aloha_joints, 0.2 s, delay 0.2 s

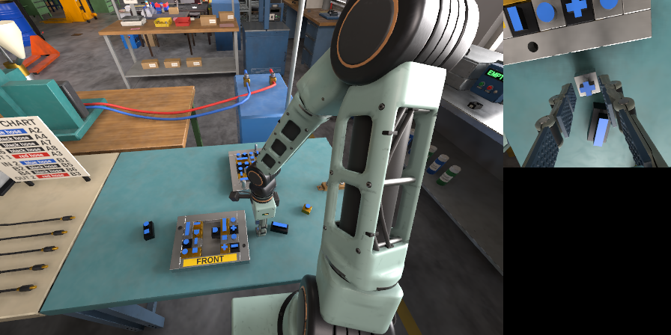R joints 15 27 30 138 -35 23 -50, 336 70 55, -1 0 -100, 99 11 -1, 34. Torso joints 415. Base. Camera 1 127 703, 69 -6 -72, -8 -100 0
[0.255, 0.466, 0.524, 2.412, -0.614, 0.398, -0.881, 0.25, 0.415, 0.000, 0.000, 0.000]

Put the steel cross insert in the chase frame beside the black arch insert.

[0.224, 0.484, 0.487, 2.415, -0.647, 0.373, -0.852, 0.25, 0.415, 0.000, 0.000, 0.000]
